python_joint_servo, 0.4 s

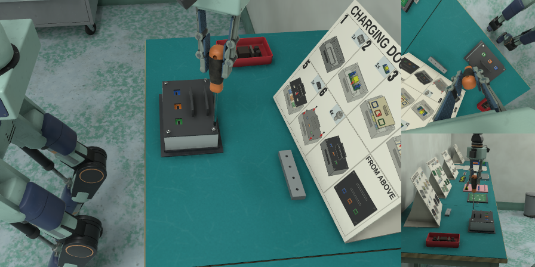R joints 9 23 -7 94 3 63 103, 515 -122 242, 0 0 -100, -87 48 -1, 31. Torso joints 356. Base. Camera 435 -707 687, 6 67 -74, 100 -8 0
arm.servo_j([0.158, 0.398, -0.114, 1.644, 0.047, 1.096, 1.793])
arm.gripper.move(0.031)
torso.move(0.356)
base.move(0.000, 0.000, 0.000)

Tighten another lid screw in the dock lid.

arm.servo_j([0.275, 0.405, 0.047, 1.631, -0.032, 1.103, 0.917])
arm.gripper.move(0.000)
